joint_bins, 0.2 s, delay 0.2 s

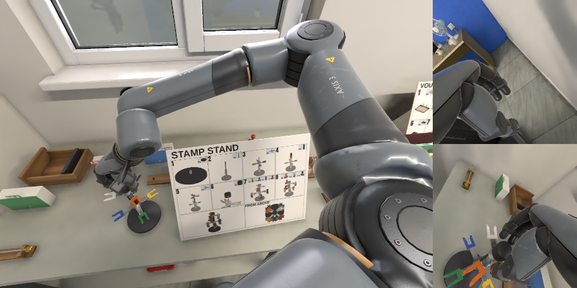R joints 96 55 -90 111 -103 44 -139, 466 49 202, 0 0 -100, 70 71 0, 42, tips 17 17 123, 26 76 124, 6 76 124, -13 40 67. L joints 109 102 -116 100 -81 114 -14, 378 445 262, 0 0 -100, 91 -42 0, 42, tips 16 -18 123, 26 -76 124, 6 -76 124, -13 -40 67. Torso joints 618. Base. Camera 120 -40 625, 61 -35 -72, -49 -87 0

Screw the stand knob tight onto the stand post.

128 128 128 128 128 128 128 85 128 129 128 128 127 128 128 126 128 128 128 128 128 128 128 128 128 128 128 111 128 128 128 128 128 128 128 128 128 128 128 128 128 128 128 128
